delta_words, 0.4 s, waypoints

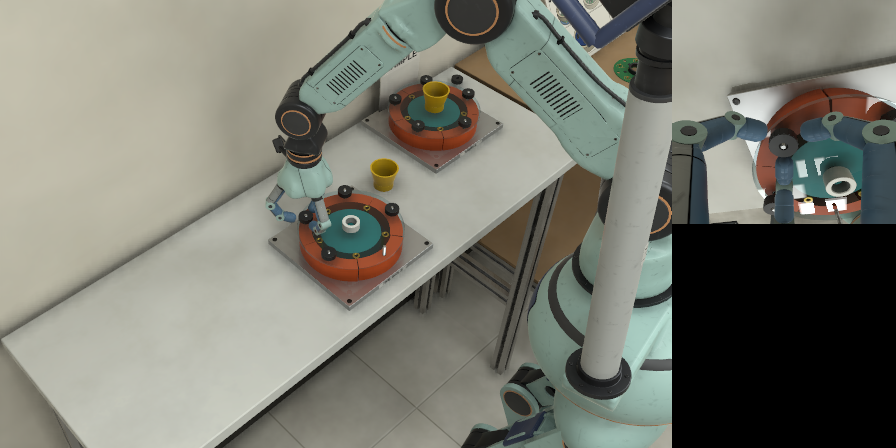R -47 1040 1012, 0 100 -1, 100 0 4, 35, tips 0 -26 132, 22 12 132, -22 13 132. Base. Camera 1932, 0 72 69, 100 -1 0

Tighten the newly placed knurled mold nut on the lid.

R left 1 down 1 ccw 28 open 1t500500500i501500500m500500500 B500500500
